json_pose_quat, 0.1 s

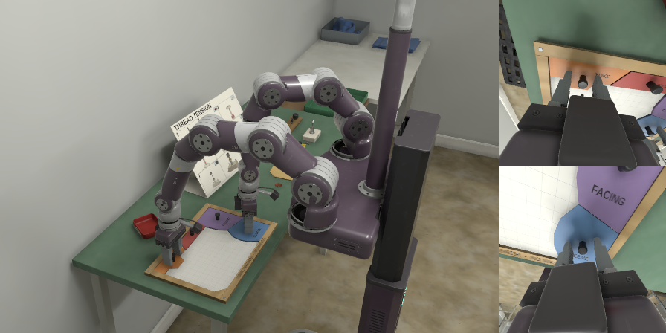R 336 -13 31, -1 0 -100, 50 -87 0, 42. L 486 227 29, 0 0 -100, -1 -100 0, 42. Base. Camera -226 1243 1122, 35 -78 -53, -91 -41 1
{"right": {"position": [0.336, -0.013, 0.031], "rotation": [0.000, -0.966, -0.259, 0.003], "gripper": 0.042}, "left": {"position": [0.486, 0.227, 0.029], "rotation": [0.001, 1.000, -0.006, 0.000], "gripper": 0.042}, "base": [0.000, 0.000, 0.000]}

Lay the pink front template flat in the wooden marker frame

{"right": {"position": [0.337, -0.014, 0.048]}, "left": {"position": [0.485, 0.226, 0.047]}}
